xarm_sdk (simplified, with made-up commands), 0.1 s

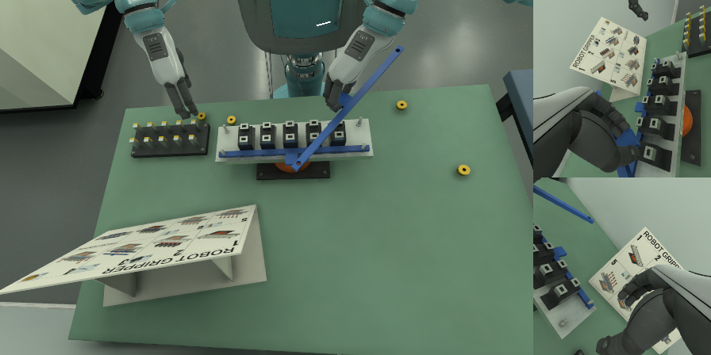R 491 -259 243, 0 0 -100, 97 26 0, 63, tips 15 8 125, 21 86 126, 4 86 126. L 492 59 216, 0 0 -100, -74 67 0, 24, tips 15 -27 124, 20 -66 125, 5 -66 126. Base. Camera 850 -27 678, -36 -13 -92, -2 99 -13
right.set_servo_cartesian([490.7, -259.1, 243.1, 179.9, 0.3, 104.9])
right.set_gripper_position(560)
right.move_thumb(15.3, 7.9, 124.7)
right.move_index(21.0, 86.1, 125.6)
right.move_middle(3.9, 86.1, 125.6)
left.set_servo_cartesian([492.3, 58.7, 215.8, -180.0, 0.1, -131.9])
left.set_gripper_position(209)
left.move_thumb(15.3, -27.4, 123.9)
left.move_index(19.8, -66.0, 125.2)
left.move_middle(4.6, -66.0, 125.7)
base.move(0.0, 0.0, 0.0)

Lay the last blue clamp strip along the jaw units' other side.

right.set_servo_cartesian([490.3, -259.0, 243.3, 179.9, 0.3, 104.9])
right.set_gripper_position(563)
right.move_thumb(15.3, 8.1, 124.7)
right.move_index(21.0, 86.6, 125.6)
right.move_middle(3.9, 86.6, 125.7)
left.set_servo_cartesian([485.7, 50.6, 228.8, -180.0, 0.1, -134.4])
left.set_gripper_position(79)
left.move_thumb(16.3, -58.4, 111.9)
left.move_index(20.5, -43.7, 117.1)
left.move_middle(4.6, -53.0, 119.7)
base.move(-0.2, 0.2, 0.0)
